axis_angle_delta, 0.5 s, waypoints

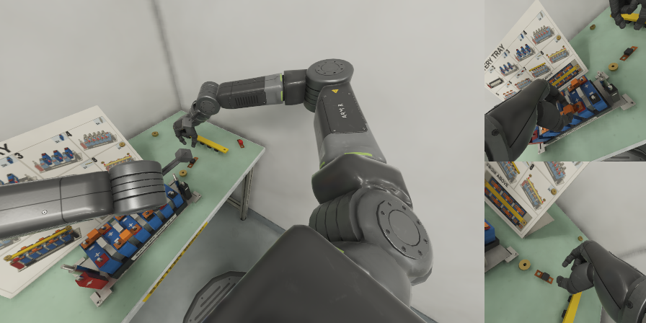R 560 -231 107, 0 0 -100, 88 48 1, 11, tips 15 28 125, 15 66 126, 6 44 74, -10 40 66, -21 39 60. L 388 -26 120, 0 -1 -100, -96 -26 0, 5, tips 15 -33 124, 16 -60 125, 7 -45 63, -10 -42 56, -22 -42 51. Base. Head -42 45. Camera 85 -56 532, 48 -47 -74, -67 -74 4

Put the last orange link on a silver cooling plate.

right position: 0.0 0.0 0.0; gripper: 1.2; thumb: 0.1 0.0 0.0; index: 0.0 0.0 0.0; middle: 0.0 0.0 0.0; ring: 0.0 0.0 -0.1; little: 0.0 0.0 -0.1
left position: 0.2 0.0 -0.2; rotation: 0.50 -0.39 0.77 3.6; gripper: 0.0; thumb: 0.2 -1.5 -0.5; index: 0.2 1.6 -0.6; middle: 0.0 0.0 0.0; ring: 0.0 0.0 0.0; little: 0.1 0.1 0.1
base: 0.0 0.0 0.0
head: 0.2 0.0
